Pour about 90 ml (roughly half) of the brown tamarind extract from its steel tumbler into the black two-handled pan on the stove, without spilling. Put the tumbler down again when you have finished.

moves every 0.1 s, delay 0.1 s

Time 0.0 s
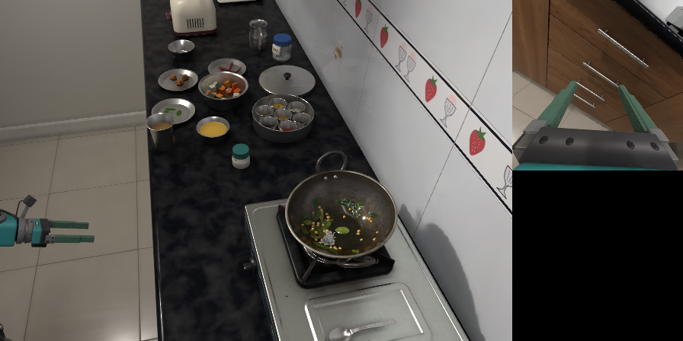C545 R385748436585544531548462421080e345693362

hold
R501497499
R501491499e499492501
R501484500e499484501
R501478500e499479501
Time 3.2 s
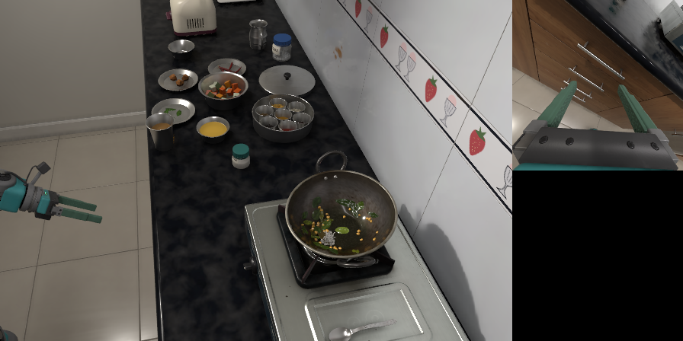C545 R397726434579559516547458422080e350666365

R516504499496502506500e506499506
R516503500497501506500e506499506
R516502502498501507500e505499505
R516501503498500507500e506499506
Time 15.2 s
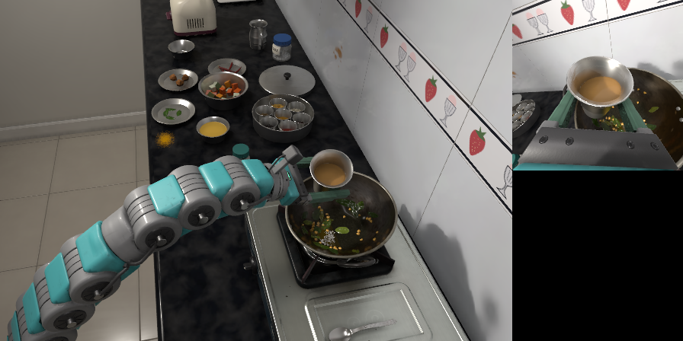C545 R542657402585533540531531410061e431657349

R496497504513499506500
R495497504514498507500
R496497504516498507500
R496496504516498508500
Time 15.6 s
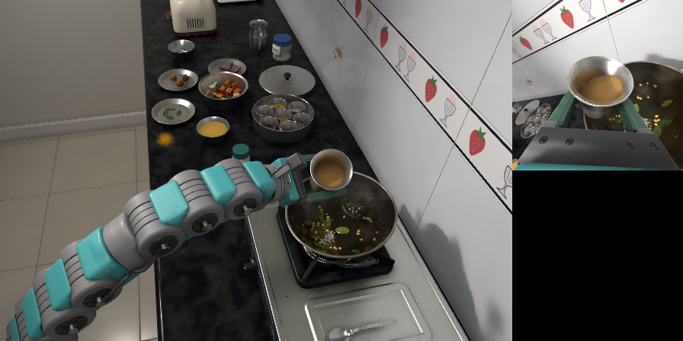C545 R540657404582532548529549418061e432657346

R496496504516498508500
R497496503516498507500
R497497501513498506500
R498497500510499505500
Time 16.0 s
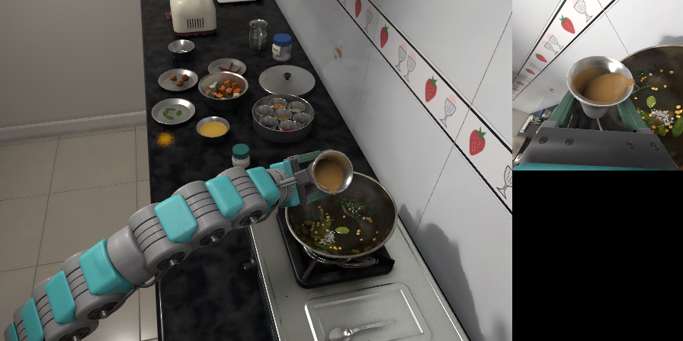C545 R539655406577528558524571434061e434658341

R498497500508499504500
R498497499507499503500
R498497499507500503500
R498497499506500503500
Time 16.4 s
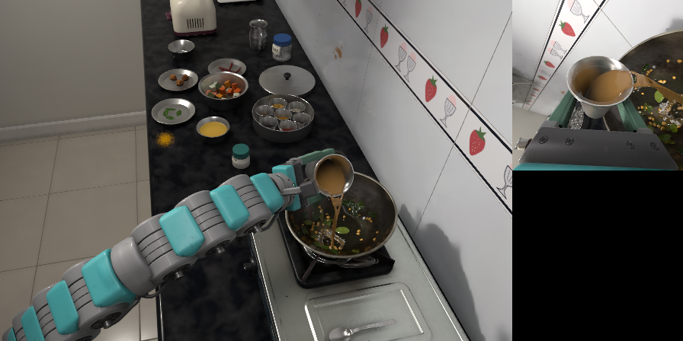C545 R539655406574525563519582446061e436659338

R499498499505499502500
R499498499505499502500
R499497499506499503500
R498497499505500502500
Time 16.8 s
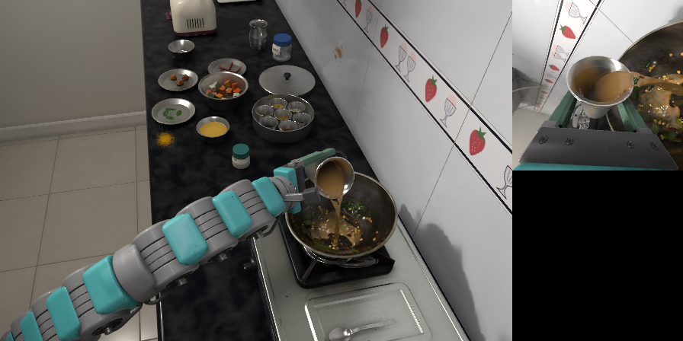C545 R539655406572523565517586452061e436660336

R498497499504500502500
R498497499504499502500
R499497499504499502500
R499497499504500501500
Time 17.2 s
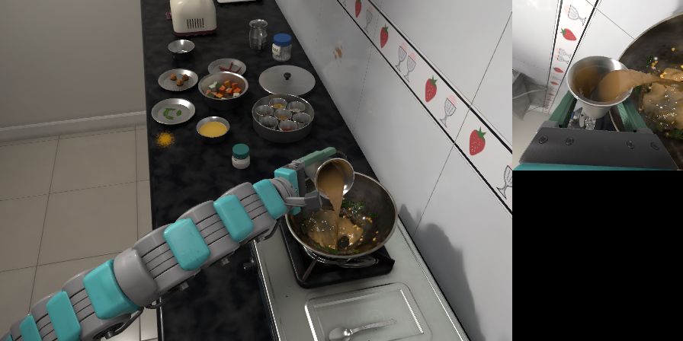C545 R539654406571521567514590458061e437661335

R499497499503500501500
hold
R499498499501500500500
hold
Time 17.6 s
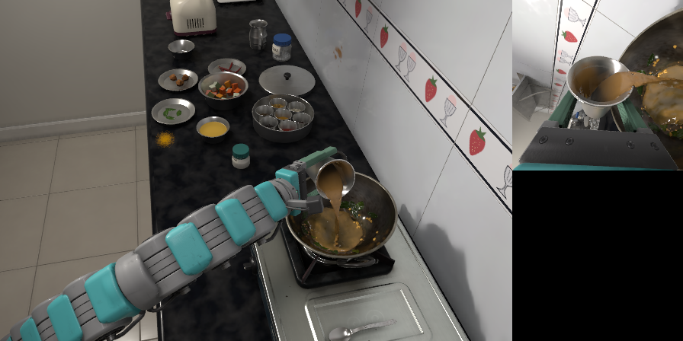C545 R539653406570519568512592462061e437661334

hold
hold
hold
R499500500499500500500
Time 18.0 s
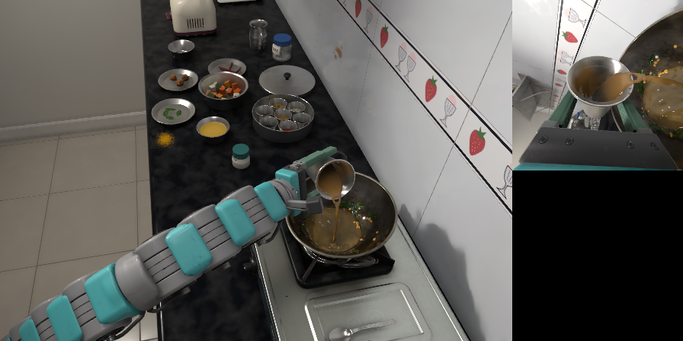C545 R539653406571518568512592462061e437661334

R499502500494500498500
R499503500489501495500
R499502500486502493500
R500501499485502492500
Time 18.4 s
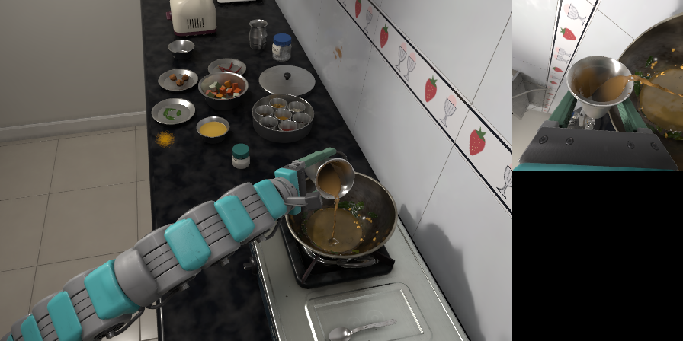C545 R539654406572522566515588454061e437660336

R501501498484502492500
R501501498483502492500
R501501498484502492500
R501501495484502492500
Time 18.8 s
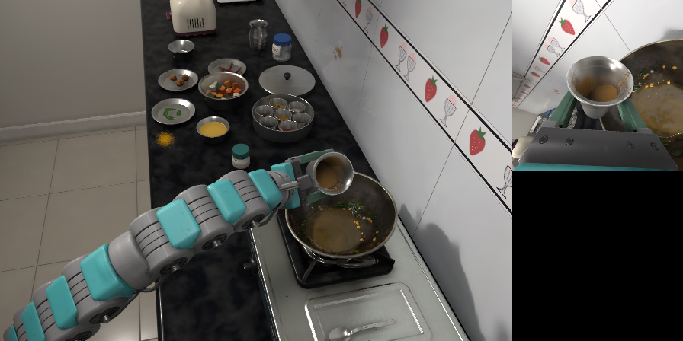C545 R539655406576528558523571434061e435658341

R501501495484502492500
R502501494485502492500
R503501495485502493500
R502500494486502494500
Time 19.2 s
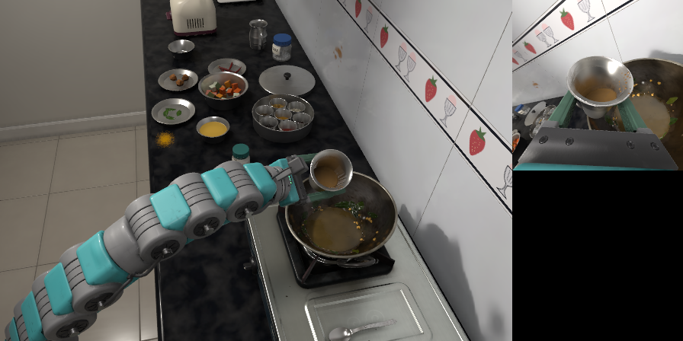C545 R540656404582531548529550418061e432657345

R502500495489501495500
R501499496492500495500
R500499498496500497500
R499499498
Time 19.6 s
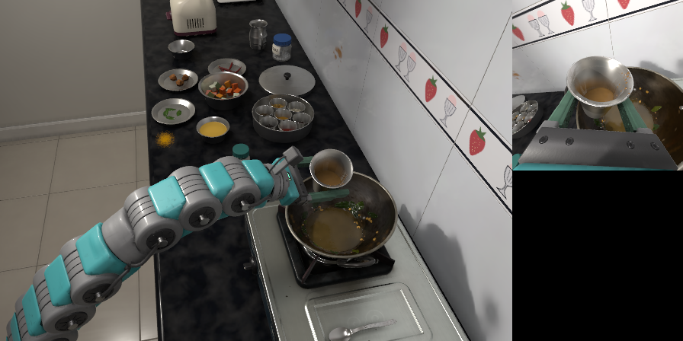C545 R542657402585532541531532411061e431657348

hold
hold
hold
hold
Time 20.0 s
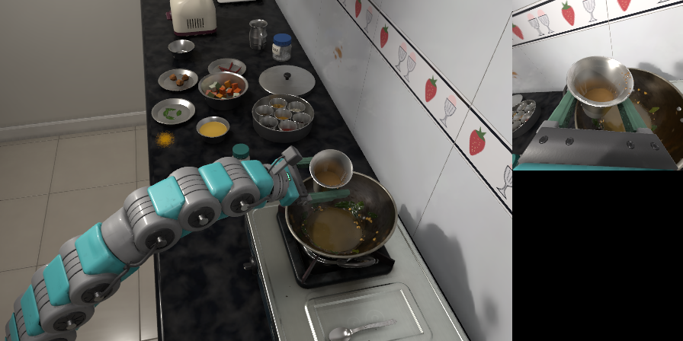C545 R542657402585532541531531410061e431657348

hold
hold
hold
hold
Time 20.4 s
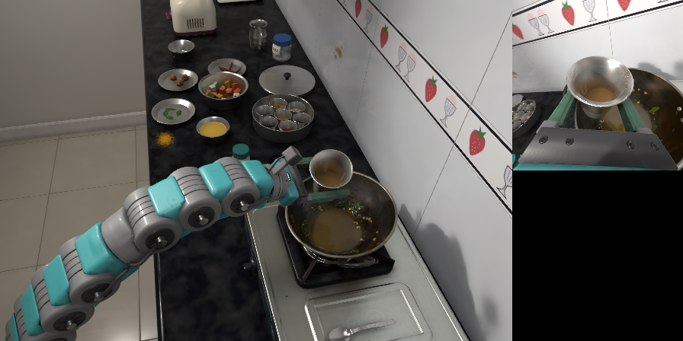C545 R542657402585532541531531410061e431657348

hold
hold
hold
hold
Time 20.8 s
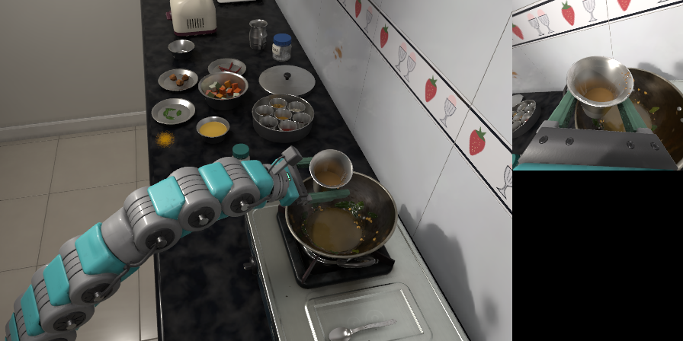C545 R542657402585532541531531410061e431657348

hold
hold
hold
hold
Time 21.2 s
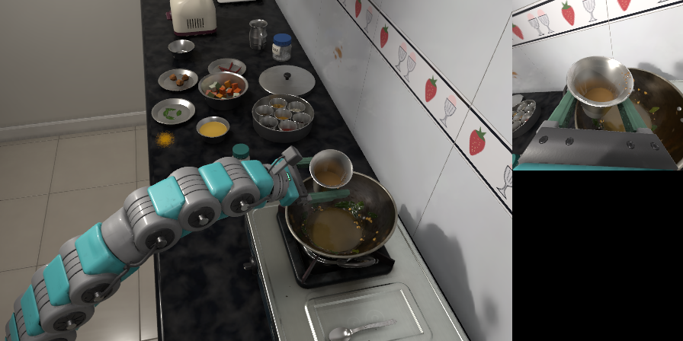C545 R542657402585532541531531410061e431657348

hold
R494497502499501500500
R487495505
R477493511498500501500
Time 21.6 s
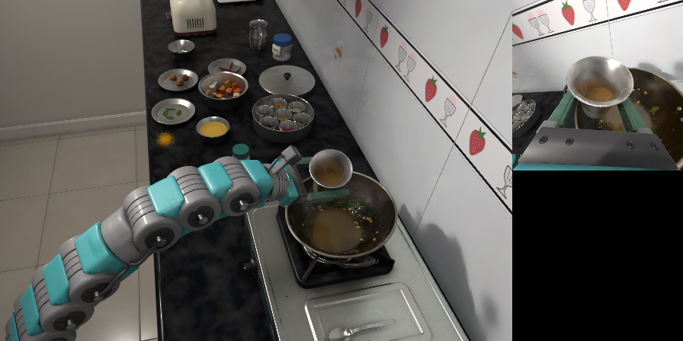C545 R541657403586532540531531410061e430657349

R469492516497498501500
R463493523495497501500
R459495527494496501500
R458499531493496501500
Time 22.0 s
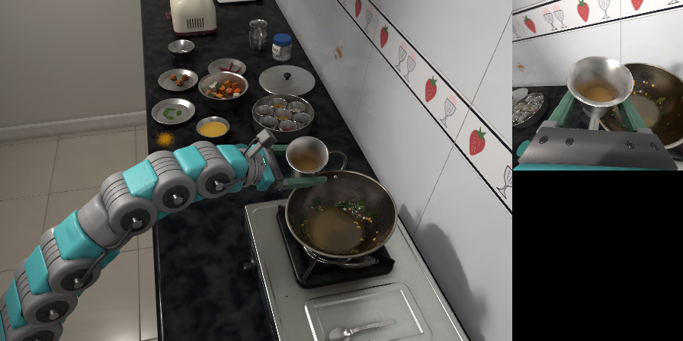C545 R526654411584536540533526409061e418654354

R459502530492495501500
R461504531492495501500
R462505531493495501500
R462506532493494501500
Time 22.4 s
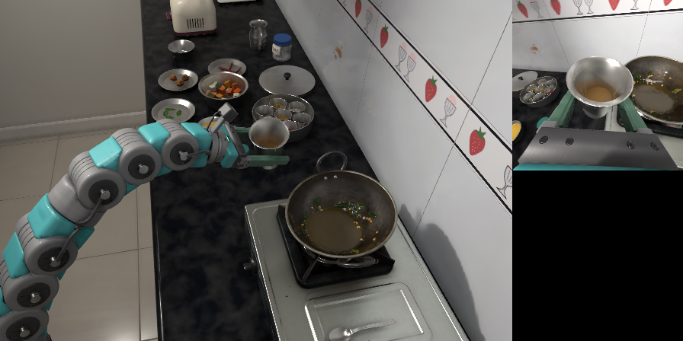C545 R508656425581541541539515409061e408653361

R462506533493494500500e481503519
R463508532493494500500e481504520
R463510532494493500500
R464511533495493500500
